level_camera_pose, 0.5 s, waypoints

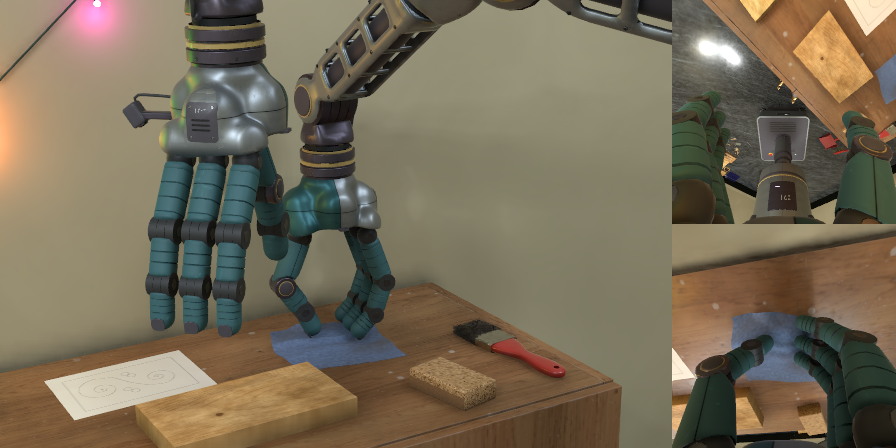R -24 646 1646, 0 100 -1, 94 0 34, 36, tips 0 -33 231, 37 31 234, 0 31 235, -37 31 235. L -119 404 1175, 0 100 0, 30 0 95, 202, tips 0 120 232, 37 -117 234, 0 -117 234, -37 -117 234. Camera 677, -1 29 96, 100 3 0
R494661662500600499594500534036t500500500i500500500m500500500r500500500 L470601544500600500530500595202t500500500i500500500m500500500r500500500

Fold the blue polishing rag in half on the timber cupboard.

R494662662499600499594501534036t500500501 L470601543
